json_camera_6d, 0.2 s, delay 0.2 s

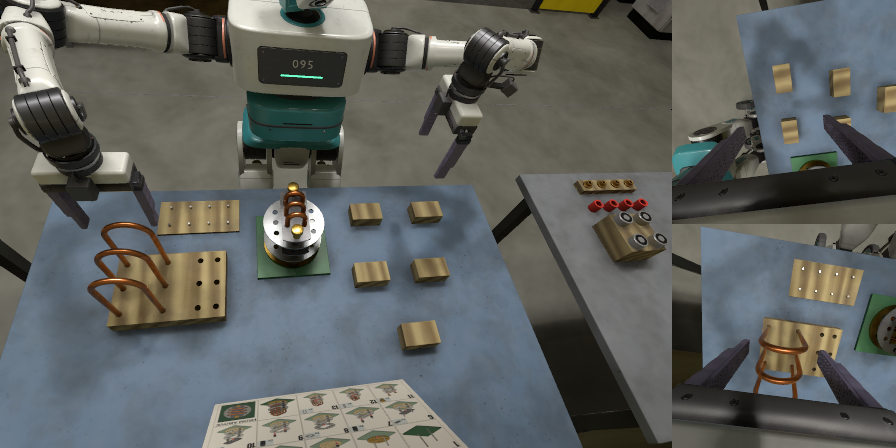R -421 -9 691, -15 53 84, 98 -4 20, 112. L 233 -175 858, -15 53 84, 14 85 -51, 128. Base. Camera 872, 15 -53 -84
{"right": {"position": [-0.421, -0.009, 0.691], "rotation": [-0.139, -0.848, 0.512, 0.979, -0.039, 0.201], "gripper": 0.112}, "left": {"position": [0.233, -0.175, 0.858], "rotation": [0.979, -0.043, 0.198, 0.140, 0.849, -0.510], "gripper": 0.128}, "base": [0.000, 0.000, 0.000]}

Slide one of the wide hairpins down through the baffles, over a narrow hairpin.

{"right": {"position": [-0.431, 0.024, 0.741], "rotation": [-0.139, -0.847, 0.514, 0.979, -0.040, 0.199], "gripper": 0.112}, "left": {"position": [0.233, -0.175, 0.858], "rotation": [0.979, -0.043, 0.198, 0.140, 0.849, -0.510], "gripper": 0.128}, "base": [0.000, 0.000, 0.000]}
